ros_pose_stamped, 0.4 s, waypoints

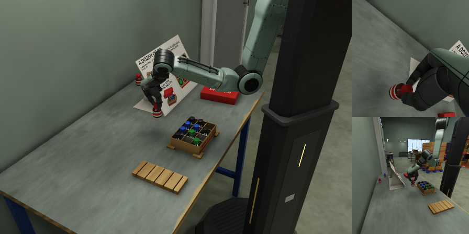R 296 383 160, -1 -23 -97, 96 26 -7, 9, tips 19 36 148, 21 73 150, 8 54 76, -13 51 67. Base. Camera -754 779 842, 75 -35 -56, -43 -90 -1
pose: {position: {x: 0.2956, y: 0.3828, z: 0.1605}, orientation: {x: 0.603, y: 0.790, z: -0.095, w: 0.066}}
gripper: {position: 0.0089}
thumb: {thumb_x: 0.0194, thumb_y: 0.0356, thumb_z: 0.1484}
index: {index_x: 0.0210, index_y: 0.0730, index_z: 0.1501}
middle: {middle_x: 0.0083, middle_y: 0.0543, middle_z: 0.0760}
ring: {ring_x: -0.0135, ring_y: 0.0513, ring_z: 0.0671}
base: {forward: 0.0000, left: 0.0000, turn_left: 0.000}

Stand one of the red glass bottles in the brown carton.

pose: {position: {x: 0.2949, y: 0.3827, z: 0.1608}, orientation: {x: 0.603, y: 0.790, z: -0.094, w: 0.067}}
gripper: {position: 0.0000}
thumb: {thumb_x: 0.0206, thumb_y: 0.0507, thumb_z: 0.1444}
index: {index_x: 0.0235, index_y: 0.0578, index_z: 0.1450}
middle: {middle_x: 0.0083, middle_y: 0.0545, middle_z: 0.0762}
ring: {ring_x: -0.0135, ring_y: 0.0513, ring_z: 0.0670}
base: {forward: -0.1050, left: 0.0073, turn_left: -0.144}
